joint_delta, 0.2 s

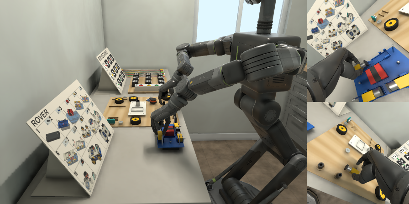R joints 70 54 -91 128 32 -82 90, 409 -192 57, 0 1 -100, 99 -17 0, 18, tips 15 23 124, 15 70 126, 6 43 74, -10 40 66, -21 39 60. L joints 102 37 -125 104 49 -45 80, 521 144 65, 0 0 -100, -98 17 0, 6, tips 15 -32 124, 15 -62 125, 6 -45 63, -10 -42 56, -22 -42 51. Torso joints 337. Base. Camera 720 980 551, -19 -91 -38, -98 20 0

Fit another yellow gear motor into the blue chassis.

R500500500500500500500501t500499501i500500500m500500500r500500499l501500500 L484498501493484503507494t501492497i501508498m500500500r500500500l500500500 B500500500
